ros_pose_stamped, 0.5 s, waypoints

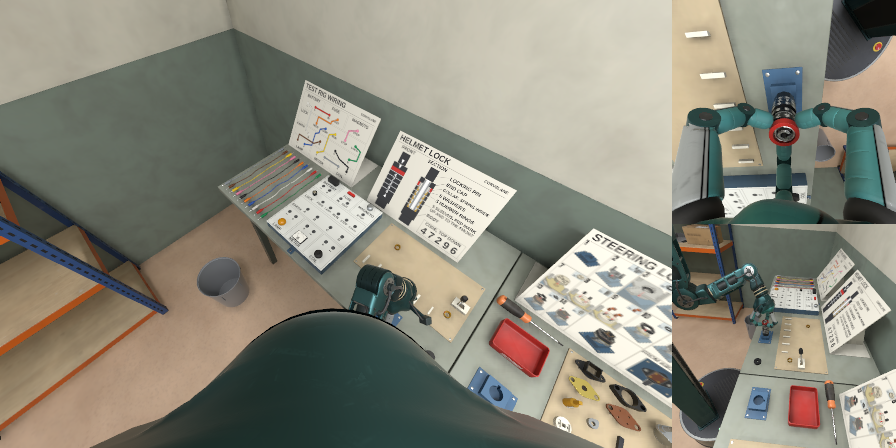R 321 -161 81, 0 0 -100, -19 98 0, 28, tips 0 -22 135, 19 11 136, -20 11 135. Base. Camera 102 -2 833, 57 -1 -82, -2 -100 0
pose: {position: {x: 0.3206, y: -0.1611, z: 0.0810}, orientation: {x: -0.094, y: 0.996, z: -0.002, w: 0.001}}
gripper: {position: 0.0283}
thumb: {thumb_x: 0.0000, thumb_y: -0.0223, thumb_z: 0.1354}
index: {index_x: 0.0194, index_y: 0.0112, index_z: 0.1357}
middle: {middle_x: -0.0196, middle_y: 0.0113, middle_z: 0.1352}
base: {forward: 0.0000, left: 0.0000, turn_left: 0.000}

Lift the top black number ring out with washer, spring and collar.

pose: {position: {x: 0.3305, y: -0.1514, z: 0.1128}, orientation: {x: -0.095, y: 0.995, z: -0.002, w: 0.001}}
gripper: {position: 0.0134}
thumb: {thumb_x: 0.0000, thumb_y: -0.0200, thumb_z: 0.1337}
index: {index_x: 0.0143, index_y: 0.0082, index_z: 0.1328}
middle: {middle_x: -0.0136, middle_y: 0.0081, middle_z: 0.1320}
base: {forward: 0.0001, left: 0.0000, turn_left: 0.000}
